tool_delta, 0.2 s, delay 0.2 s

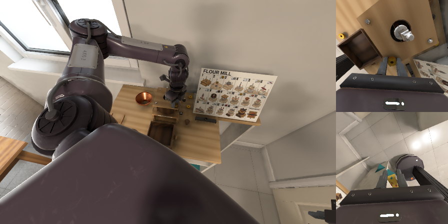R 459 508 -72, 0 100 0, -54 0 -84, 26. L 40 549 422, 0 100 0, 70 0 71, 24. Base. Head 43 56. Camera 721, 0 83 56, 100 0 0

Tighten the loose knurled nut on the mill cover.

R500500500 L500500501500500598487 B500500500
